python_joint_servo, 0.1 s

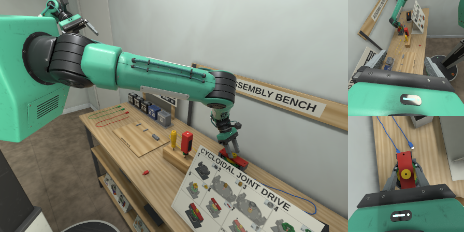R joints 50 77 -89 70 -116 72 135, 368 -794 125, -36 -45 -82, -78 63 0, 53. L joints 68 24 -39 101 -70 88 -60, 525 5 602, -25 -78 -57, -77 52 -37, 110. Torso joints 892. Base. Camera -357 -576 721, 86 12 -50, 16 -99 4
right.servo_j([0.868, 1.338, -1.556, 1.217, -2.024, 1.265, 2.363])
right.gripper.move(0.053)
left.servo_j([1.185, 0.424, -0.685, 1.761, -1.225, 1.537, -1.043])
left.gripper.move(0.110)
torso.move(0.892)
base.move(0.000, 0.000, 0.000)

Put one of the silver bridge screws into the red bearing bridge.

right.servo_j([0.910, 1.345, -1.539, 1.305, -2.081, 1.334, 2.372])
left.servo_j([1.185, 0.425, -0.684, 1.759, -1.224, 1.538, -1.045])
